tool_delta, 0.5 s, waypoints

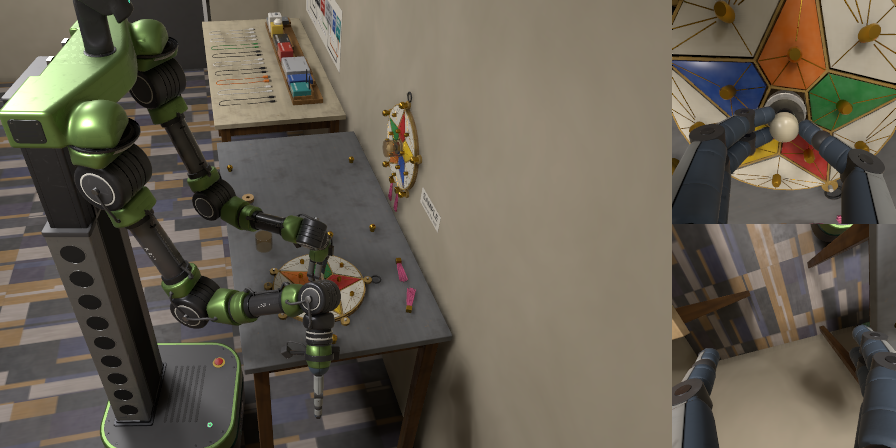R 0 1137 767, 0 100 0, -4 0 100, 126, tips 0 -75 146, 12 74 147, -12 74 147. L -5 1250 1237, -1 100 -2, 36 2 93, 22, tips 0 22 145, 12 -17 146, -12 -17 147. Base. Camera 2110, 2 64 77, 100 -4 0

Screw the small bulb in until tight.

R500500500500499500500t500500500i500500500m500500500 L500500500500500515483t500495499i500505499m500506499 B500500500
